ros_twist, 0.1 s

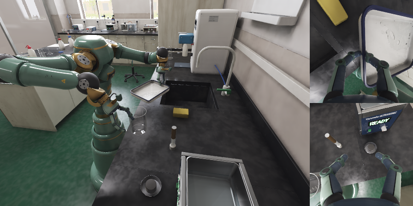R 352 -425 1060, 68 -12 -72, -18 -98 0, 47, tips 0 -29 96, 0 29 97. L 404 -2 1000, 3 -48 -88, -55 -74 39, 0, tips 0 5 96, 0 -4 96. Camera 504 -771 1378, -15 82 -55, 99 17 -1

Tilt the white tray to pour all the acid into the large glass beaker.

right_twist: {linear: {x: 0.000, y: 0.000, z: 0.000}, angular: {x: 0.00, y: 0.00, z: 0.00}}
right_gripper: {position: 0.048}
right_thumb: {thumb_x: 0.000, thumb_y: 0.000, thumb_z: 0.000}
right_index: {index_x: 0.000, index_y: 0.000, index_z: 0.000}
left_twist: {linear: {x: 0.037, y: -0.061, z: -0.013}, angular: {x: 0.07, y: -0.02, z: -0.52}}
left_gripper: {position: 0.000}
left_thumb: {thumb_x: 0.000, thumb_y: 0.000, thumb_z: 0.000}
left_index: {index_x: 0.000, index_y: 0.000, index_z: 0.000}
